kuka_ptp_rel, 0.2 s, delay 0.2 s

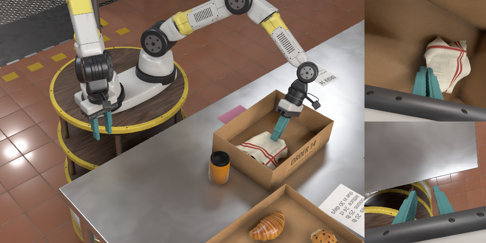R joints 43 -8 18 132 -7 52 -21, 354 -309 143, 0 0 -100, 0 -100 0, 36. L joints 26 44 12 81 16 61 -22, 669 219 31, 4 -53 -85, 6 -85 53, 3. Camera 1465 -942 1281, -57 50 -65, 65 76 1

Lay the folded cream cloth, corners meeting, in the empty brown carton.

R: GRIP(36.9)
L: PTP_REL {A1 -0.08, A2 -0.01, A3 0.01, A4 0.07, A5 0.01, A6 -0.08, A7 0.06}
L: GRIP(0.0)
